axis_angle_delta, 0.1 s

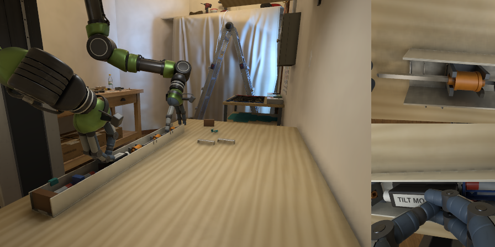R 414 -110 49, 0 30 -95, 0 -95 -30, 0, tips 0 -1 142, 12 -1 144, -12 -1 144. L 408 305 37, 0 -1 -100, 0 -100 1, 126, tips 0 79 144, 12 -74 147, -12 -74 147. Base. Camera 781 -494 246, -37 90 -22, 93 38 0

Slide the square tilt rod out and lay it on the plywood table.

right position: 0.0 0.0 -0.9; rotation: -0.88 0.44 -0.18 0.5; thumb: 0.0 1.8 -1.1; index: 0.0 -1.4 -0.7; middle: 0.0 -1.4 -0.8
left position: 0.1 0.4 0.2; rotation: 0.98 0.16 0.11 0.8; gripper: 12.0; thumb: 0.0 -0.7 0.3; index: 0.0 0.0 0.0; middle: 0.0 0.0 0.0
base: 0.0 0.0 0.0
